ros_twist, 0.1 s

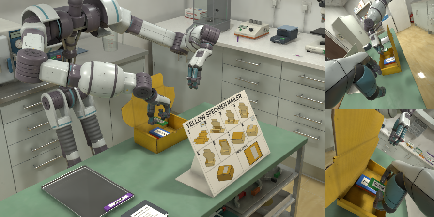R 689 -46 993, -2 0 -100, 4 100 0, 16, tips 25 33 133, 26 82 135, 9 55 81. L 652 246 1083, 2 -8 -100, -32 94 -9, 44, tips 21 -26 153, 30 -90 155, 6 -90 154. Base. Camera 1962 -1328 1905, -63 65 -42, 72 69 -2

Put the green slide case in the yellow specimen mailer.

right_twist: {linear: {x: -0.017, y: 0.066, z: -0.026}, angular: {x: -0.01, y: -0.02, z: 0.14}}
right_gripper: {position: 0.012}
right_thumb: {thumb_x: 0.000, thumb_y: 0.000, thumb_z: 0.000}
right_index: {index_x: 0.000, index_y: 0.000, index_z: 0.000}
right_middle: {middle_x: 0.000, middle_y: 0.000, middle_z: 0.000}
left_twist: {linear: {x: 0.000, y: 0.000, z: 0.000}, angular: {x: 0.00, y: 0.00, z: 0.00}}
left_gripper: {position: 0.044}
left_thumb: {thumb_x: 0.000, thumb_y: 0.000, thumb_z: 0.000}
left_index: {index_x: 0.000, index_y: 0.000, index_z: 0.000}
left_middle: {middle_x: 0.000, middle_y: 0.000, middle_z: 0.000}
cmd_vel: {linear: {x: 0.000, y: 0.000}, angular: {z: 0.00}}
